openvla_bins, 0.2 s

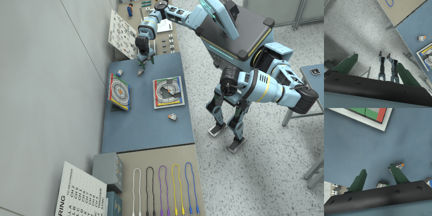R -96 -303 1763, 15 58 80, -80 55 -25, 67. L 305 -5 1172, 15 57 81, -64 -56 52, 110. Base. Camera 2158, -15 -57 -80

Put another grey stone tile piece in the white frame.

106 102 152 133 143 149 156 128 128 128 128 128 128 255 128 128 128
